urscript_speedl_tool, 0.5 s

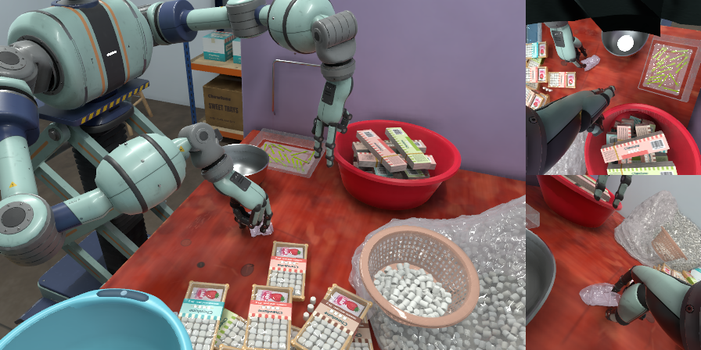R -34 558 650, -5 100 2, 94 6 -33, 6, tips 15 36 124, 20 79 126, 6 35 74, -10 32 70. L 193 390 784, 67 67 32, 56 -74 37, 0, tips 55 -103 75, 27 -144 97, 5 -41 64, -18 -145 97. Camera 575, 0 55 83, 100 0 0

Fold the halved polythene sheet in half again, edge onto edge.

speedl(in_tool([0.001, -0.002, -0.013, 0.00, 0.00, 0.00]), a=5) # right
rq_move(241) # right
set_thumb([0.000, 0.000, 0.000]) # right
set_index([0.000, 0.000, 0.000]) # right
set_middle([0.000, 0.000, 0.000]) # right
set_ring([0.000, 0.000, 0.000]) # right
speedl(in_tool([0.000, 0.000, 0.000, 0.00, 0.00, 0.00]), a=5) # left
rq_move(255) # left
set_thumb([0.000, 0.000, 0.000]) # left
set_index([0.000, 0.000, 0.000]) # left
set_middle([0.000, 0.000, 0.000]) # left
set_ring([0.000, 0.000, 0.000]) # left
